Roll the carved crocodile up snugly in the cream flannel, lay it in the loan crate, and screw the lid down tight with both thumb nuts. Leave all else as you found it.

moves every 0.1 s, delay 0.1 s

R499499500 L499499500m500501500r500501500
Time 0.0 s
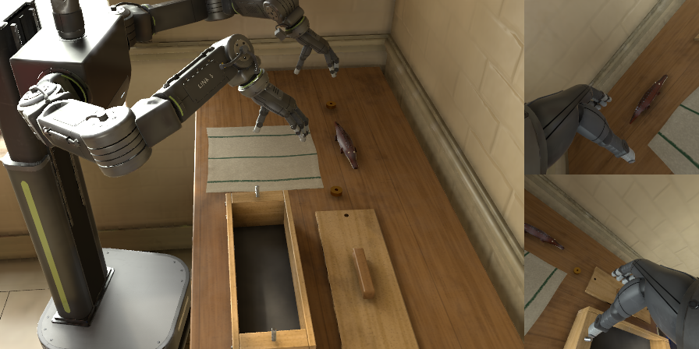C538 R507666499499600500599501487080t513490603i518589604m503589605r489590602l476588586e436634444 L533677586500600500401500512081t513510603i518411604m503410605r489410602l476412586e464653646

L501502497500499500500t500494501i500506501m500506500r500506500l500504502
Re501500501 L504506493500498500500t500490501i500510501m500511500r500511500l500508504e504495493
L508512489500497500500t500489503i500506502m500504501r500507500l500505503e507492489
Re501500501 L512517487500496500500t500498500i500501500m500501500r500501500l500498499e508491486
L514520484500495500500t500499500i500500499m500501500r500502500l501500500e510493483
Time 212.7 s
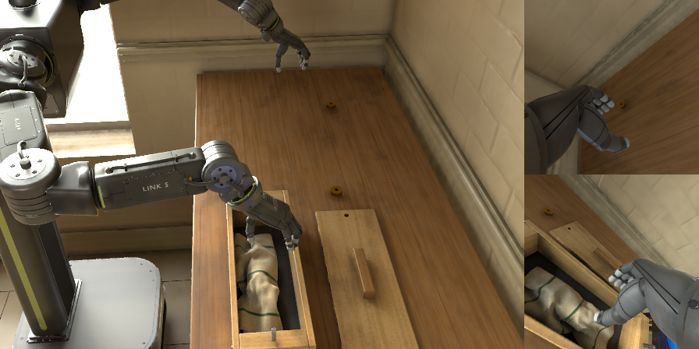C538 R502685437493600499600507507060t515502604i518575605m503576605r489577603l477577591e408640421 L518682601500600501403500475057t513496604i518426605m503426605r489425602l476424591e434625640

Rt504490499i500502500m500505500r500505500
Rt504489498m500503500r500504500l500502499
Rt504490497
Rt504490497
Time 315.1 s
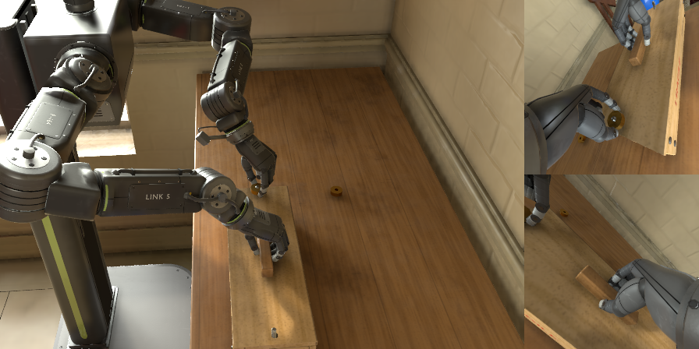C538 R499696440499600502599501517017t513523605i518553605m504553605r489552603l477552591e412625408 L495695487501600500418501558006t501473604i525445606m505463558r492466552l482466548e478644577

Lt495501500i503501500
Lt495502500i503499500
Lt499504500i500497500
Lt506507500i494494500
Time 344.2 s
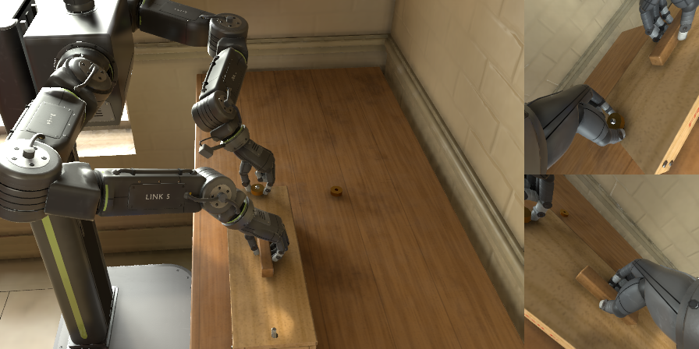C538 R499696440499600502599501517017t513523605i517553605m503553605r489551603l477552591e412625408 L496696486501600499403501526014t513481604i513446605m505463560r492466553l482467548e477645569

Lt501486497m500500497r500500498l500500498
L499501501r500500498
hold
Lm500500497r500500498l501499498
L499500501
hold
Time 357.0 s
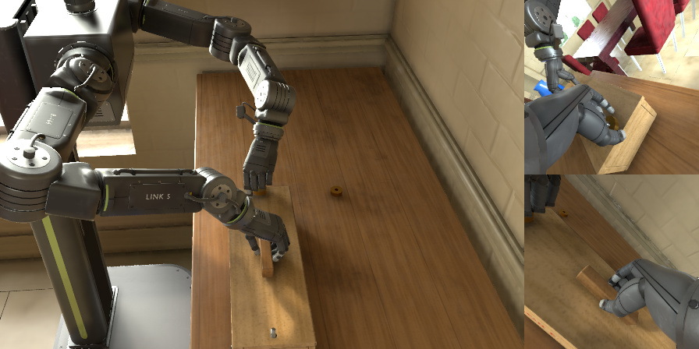C538 R500696440499600502599501517017t513524605i518553605m503553605r489552603l477552591e412625408 L494696487499600500533501595021t512484604i512437605m505464563r492466555l482467550e477650578

hold
Lt500495500i500506500
Lt500496500i501507500
Lt500496500i501507500
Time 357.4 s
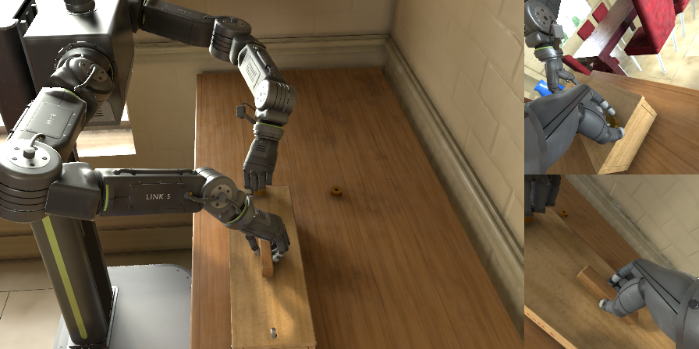C538 R500696440499600502599501517017t513524605i518553605m503553605r489552603l477552591e412625408 L494696487499600499533501595013t513479605i512443606m506464563r492466555l482467550e477650578

Lt500501500i501507500
Lt500501500i501508500
Li501508500
Li501510499
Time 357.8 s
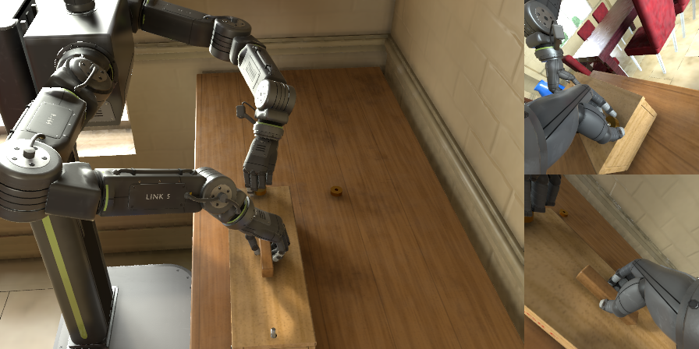C538 R500696440499600502599501517017t513524605i518554605m503553605r489552603l477552591e412625408 L494696487499600499533501595011t513480605i513448607m506464563r492466555l482467550e478649578

Li501511498
Lt500493499i501510497m500500499
Lt501488497i503514494m500500497r500500498l500500498
L499501502t501485496i503517493l501500498
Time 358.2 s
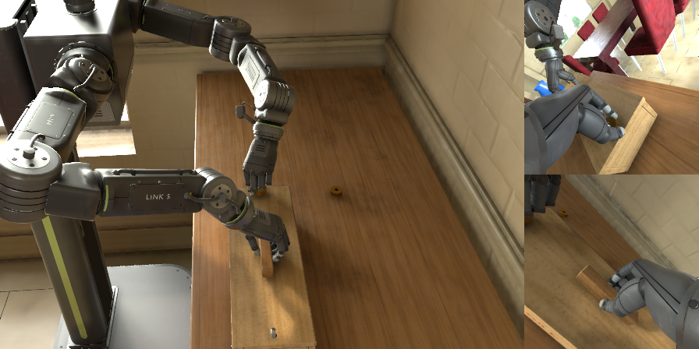C538 R500696440499600502599501517017t513524605i518554605m503553605r489552603l477552591e412625408 L494696487499600499533501595007t513477605i513451606m506463561r492466555l482467550e478650578

Lm500500497r500500497
L499500501t500488497i503516494m500500497l501500498
Li503516494r500500498
Lm500500497r500500498l500500498
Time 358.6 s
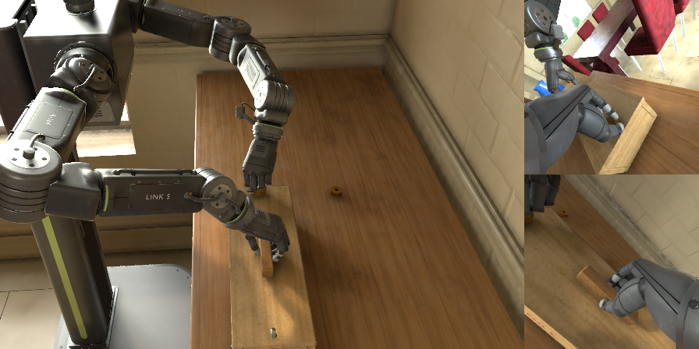C538 R500696440499600502599501517017t513524605i518554605m503553605r489552603l477552591e412625408 L494696487499600500533501595000t515472604i516459604m506463558r492467552l483467547e477650578

L499500501t499490497r500500498l500500498
Li500508497m500500497r500500498
L499501500r500500498l500500498
Lm500500498r499499498
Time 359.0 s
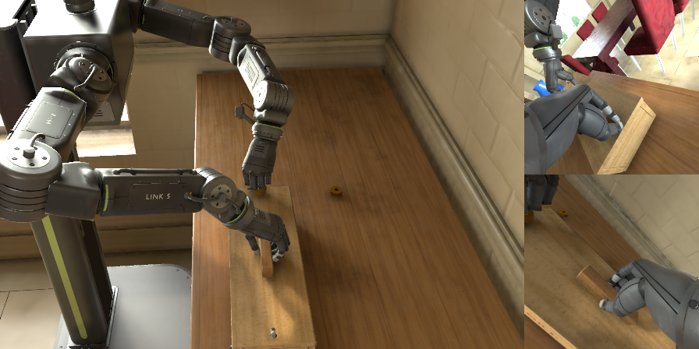C538 R500696440499600502599501517017t513524605i518554605m503553605r489552603l477552591e412625408 L493696487499600500533500595000t515471603i515462603m506463554r492466549l482467544e477650578

L499501501t499490497i501509496m500499498l500499498
hold
Lr500499499
Lt499490497i496506497r500499499l500499499
L499500501r500499499
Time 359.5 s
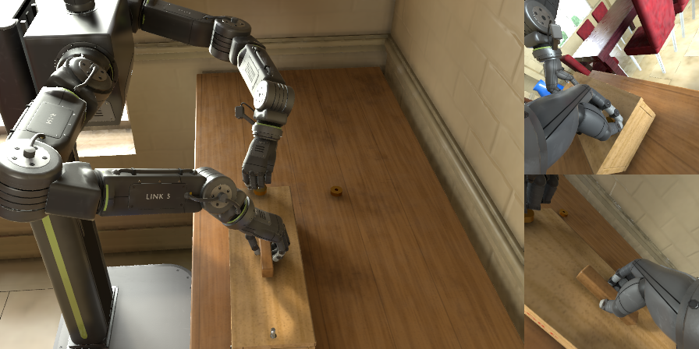C538 R500696440499600502599501517017t513524605i518554605m503553605r489552603l477552591e412625408 L493696487499600500533500595000t515470603i520464603m506462553r492465548l482466543e477650578

R499498501 L499499501i498507497r500499499
Rt500521493i499484493m500496499r501496499 Li501507497r500499499
L499499500t500491497
Lt500488496i499509495
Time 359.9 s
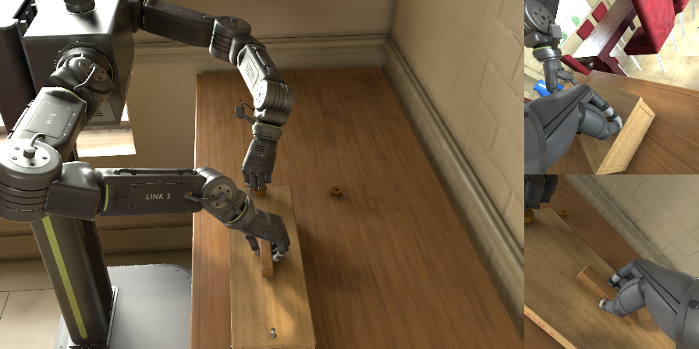C538 R500696440499600502599501517017t513524605i518553605m503553605r490551603l477552591e412625408 L493696488499600500533500595000t514469603i517464603m506462553r492464547l482465542e478650578

hold
L499499501t500488497i500508496
Lt499496499i499497501m500501503r500500502l500500502
Lt499509500i498481503m500500506r500501503l500501503
Lt499516500i498474502m500501509r500501505l500501505
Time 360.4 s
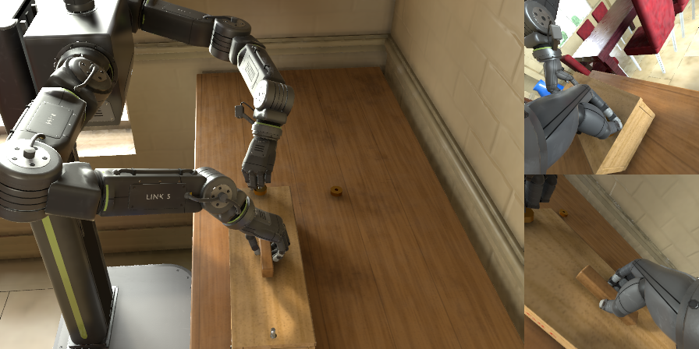C538 R500696440499600502599501517017t513524605i518553605m503553605r490552603l477552591e412625408 L493696488499600500533500595000t514470604i515462603m506463555r492465548l482465544e478650578

Lt498518501i498475502r500501504l500501503
Lt499511501i498476500m500500502
Lt500504500i499483498m500500501r500500502l500500501
Li499487498
